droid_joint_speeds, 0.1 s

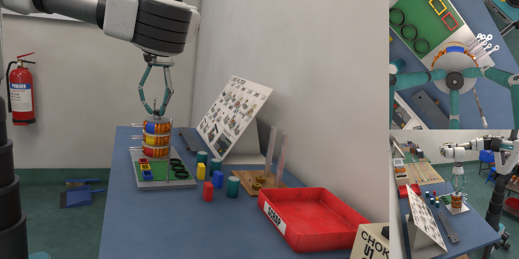R joints 76 42 -74 105 -99 99 142, 471 -117 166, 0 0 -100, -14 99 0, 28, tips 0 -20 199, 19 10 199, -17 10 199. Torso joints 411. Base. Camera 97 -971 373, 50 82 -27, 86 -50 9

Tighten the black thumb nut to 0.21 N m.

[0.05, 0.00, -0.07, -0.02, 0.03, -0.04, -2.02, 0.83, 0.000, -0.010, 0.000, 0.000, 0.000, 0.000, -0.015, 0.009, 0.002, 0.000, 0.000, 0.000, 0.00]
